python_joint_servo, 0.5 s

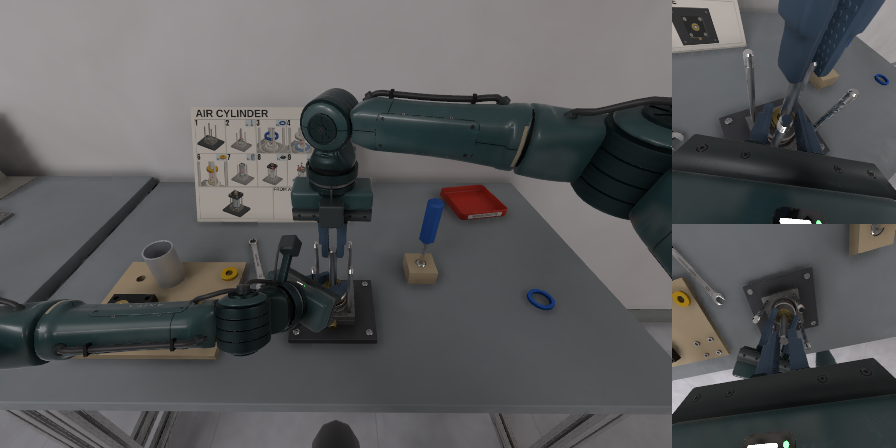R joints 100 12 -94 83 100 -89 -107, 469 5 169, 0 0 -100, -3 -100 0, 13. L joints 63 38 -90 123 8 -54 -110, 468 6 85, 71 -50 -50, -58 -82 0, 30. Torso joints 355. Base. Head 0 38. Camera 115 0 496, 79 0 -62, 0 -100 0
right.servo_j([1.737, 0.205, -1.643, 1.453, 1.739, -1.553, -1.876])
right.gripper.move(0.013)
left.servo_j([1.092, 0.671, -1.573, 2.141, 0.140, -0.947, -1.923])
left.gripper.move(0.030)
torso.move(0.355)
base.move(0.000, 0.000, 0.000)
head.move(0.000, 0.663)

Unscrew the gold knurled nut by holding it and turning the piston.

right.servo_j([1.792, 0.202, -1.717, 1.461, 1.797, -1.493, -0.664])
right.gripper.move(0.000)
left.servo_j([1.093, 0.673, -1.574, 2.146, 0.141, -0.949, -1.924])
left.gripper.move(0.000)
head.move(0.002, 0.661)
